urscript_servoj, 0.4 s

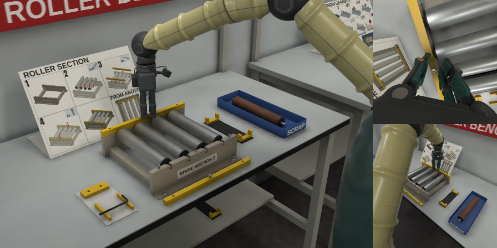R joints 135 -13 6 72 5 -63 145, 886 -13 118, 0 0 -100, -72 69 0, 30. Torso joints 505. Camera -59 959 783, 55 -69 -47, -78 -62 -1
servoj([2.3627, -0.2218, 0.1131, 1.2484, 0.0877, -1.0919, 2.5344])
rq_move(187)
set_torso([0.505])

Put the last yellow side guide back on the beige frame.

servoj([2.4334, -0.1826, 0.1897, 1.3109, 0.0179, -1.1019, 2.2798])
